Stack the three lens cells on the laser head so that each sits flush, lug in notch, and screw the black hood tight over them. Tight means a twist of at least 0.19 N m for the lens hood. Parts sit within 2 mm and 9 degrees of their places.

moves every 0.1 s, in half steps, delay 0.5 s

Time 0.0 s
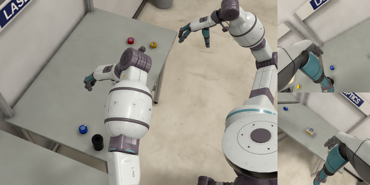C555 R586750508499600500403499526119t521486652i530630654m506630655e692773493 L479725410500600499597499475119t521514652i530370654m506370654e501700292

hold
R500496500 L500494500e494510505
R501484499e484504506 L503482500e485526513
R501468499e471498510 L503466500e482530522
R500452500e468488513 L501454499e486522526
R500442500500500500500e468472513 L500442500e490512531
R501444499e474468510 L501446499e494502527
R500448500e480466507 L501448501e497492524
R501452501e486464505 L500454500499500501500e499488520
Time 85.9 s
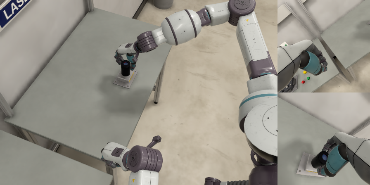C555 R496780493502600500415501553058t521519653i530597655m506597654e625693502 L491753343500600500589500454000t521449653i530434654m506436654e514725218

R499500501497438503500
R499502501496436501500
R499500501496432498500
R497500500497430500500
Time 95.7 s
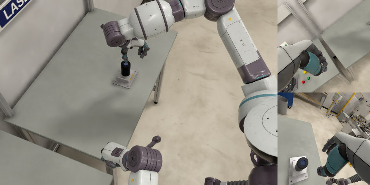C555 R506753483500600500585500553062t521517653i530599655m506599655e589671482 L491753343500600500589500454000t521449653i530434654m506436654e514725218

hold
hold
hold
hold
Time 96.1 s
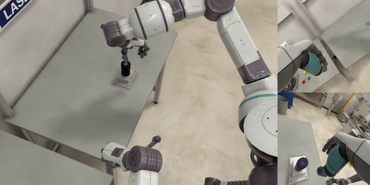C555 R506753483500600500585500553062t521517653i530599655m506599655e589671482 L491753343500600500589500454000t521449653i530434654m506436654e514725218

done
